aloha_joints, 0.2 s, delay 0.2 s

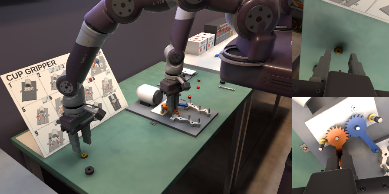R joints -46 54 30 81 0 14 63, 337 95 48, 0 0 -100, -29 -96 0, 11. L joints 35 67 20 61 0 32 -29, 452 466 49, 0 0 -100, 10 -99 0, 39. Torso joints 927. Base. Camera -127 858 571, 54 -69 -47, -79 -61 -2
[0.615, 1.169, 0.350, 1.069, 0.001, 0.556, -0.512, 0.41, -0.798, 0.945, 0.525, 1.415, 0.000, 0.250, 1.091, 0.11, 0.927, 0.000, 0.000, 0.000]

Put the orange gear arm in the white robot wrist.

[0.615, 1.170, 0.349, 1.069, 0.001, 0.557, -0.512, 0.41, -0.798, 0.962, 0.526, 1.403, 0.000, 0.243, 1.092, 0.00, 0.927, 0.000, 0.000, 0.000]
